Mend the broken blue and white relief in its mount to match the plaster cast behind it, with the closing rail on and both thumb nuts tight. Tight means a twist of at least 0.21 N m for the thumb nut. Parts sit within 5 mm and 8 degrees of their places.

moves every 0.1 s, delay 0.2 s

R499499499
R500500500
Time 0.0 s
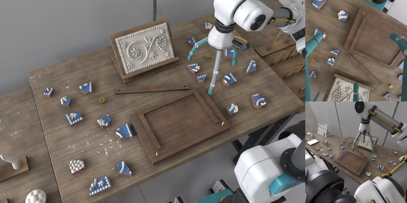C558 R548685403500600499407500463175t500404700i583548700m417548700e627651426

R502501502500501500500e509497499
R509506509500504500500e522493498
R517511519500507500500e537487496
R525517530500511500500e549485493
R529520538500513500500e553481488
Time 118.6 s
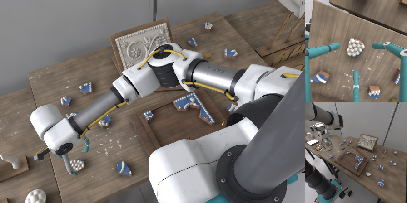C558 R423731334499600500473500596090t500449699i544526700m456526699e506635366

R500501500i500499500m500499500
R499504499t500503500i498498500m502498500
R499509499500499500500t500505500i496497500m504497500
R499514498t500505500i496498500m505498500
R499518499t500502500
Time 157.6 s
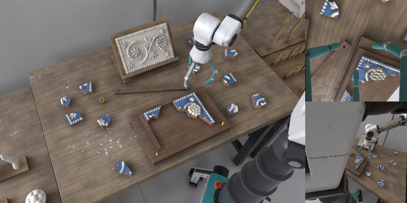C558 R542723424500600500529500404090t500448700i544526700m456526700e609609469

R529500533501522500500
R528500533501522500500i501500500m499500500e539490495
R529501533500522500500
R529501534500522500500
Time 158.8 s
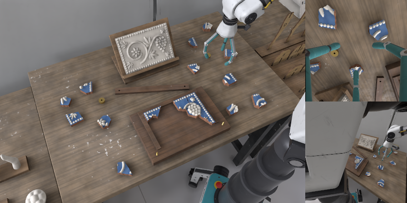C558 R572724460500600500452500412091t500448700i545526700m455526700e648600464

R529505533500522500500
R529510533500522499500
R528513531500520499500
R525514526501519500500
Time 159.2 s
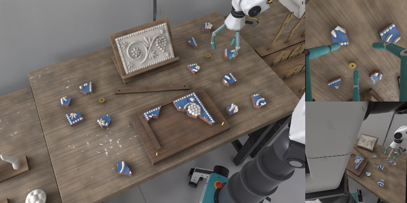C558 R582726472500600499430499428091t500448700i545526700m455526700e656598461

R518511518501514500500
R511506510501508500500
R504502503
hold
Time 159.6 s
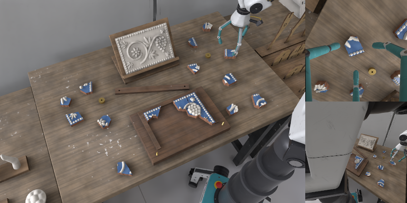C558 R590731482500600499416500446091t500448700i545526700m455526700e658598460

hold
hold
hold
hold
hold
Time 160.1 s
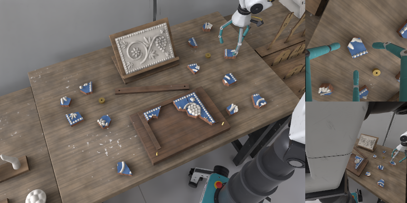C558 R591731483500600499414500448091t500448700i545526700m455526700e657598460

hold
R500498498
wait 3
R500500499t500501500i498499500m502499500
R500503499t500502500
R501509499t500504500i496498500m504498500
R501514499t500502499
R501518499t500508499i490494499m510494499
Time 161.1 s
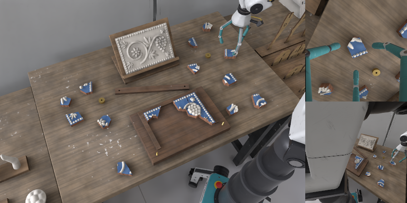C558 R591732483500600499414500448088t500449700i544525700m456525700e657598460

R501519498t500501500i499500500m501500500
R501520498t500508499i491495499m509495499
R501518498t500499500i503502500m497502500
R500513499t500499500i502501500
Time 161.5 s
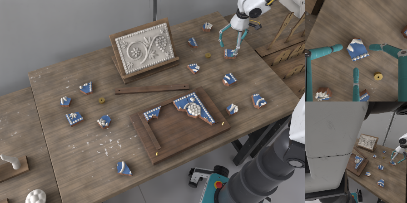C558 R591738483501600499415500448073t500456699i537521699m463521699e654599462

R500508498
R500503498
hold
hold
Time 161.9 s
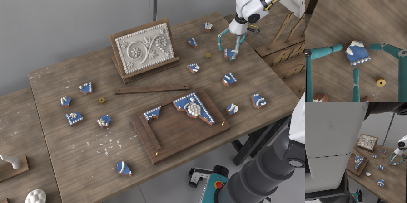C558 R591743483501600499415500448077t500455699i539523699m461523699e650601463

hold
Rt500505500i496497500m504498500
hold
Rt500505500i496497500m504498500
Rt500505500i496498500m504497500
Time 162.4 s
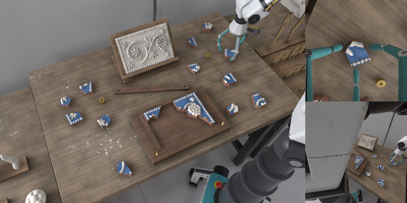C558 R591744483500600499415500448073t500457700i537521699m462522699e650601463

Rt500505500i496498500m504497500
Rt500505500i496498500m504498500
Rt500505500i496498500m504498500
Rt500505500i496498500m504498500
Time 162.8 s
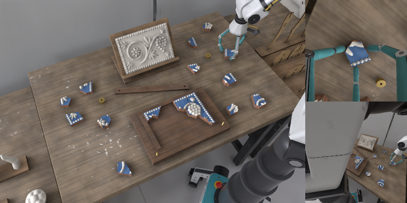C558 R591744483500600499415500448061t500464700i532519699m467519699e650601463

Rt500505500i496498500m504498500
Rt500499500i499500500m504498500
Rt500505499i494497499m505497499
Rt500511497i486492496m513492497
Rt500518495i479487494m520488494
Rt500518496i479487494m521487494
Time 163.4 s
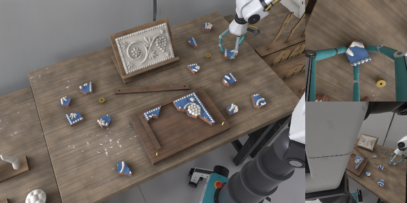C558 R591744483500600499415500448054t500468700i529517700m471517699e650601463

hold
Rt500516496
Ri480486494
hold
R500496499
R500491499
R498479496500501500500
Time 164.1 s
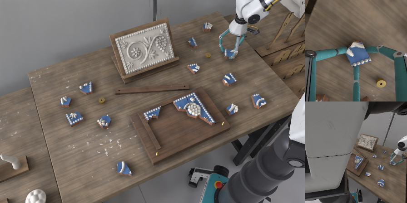C558 R591744483500600499415500448051t500469699i528517699m472517699e650601463

R494464490500502500500
R487457481500505500500
R480459472500507500500
R473470463500510500500
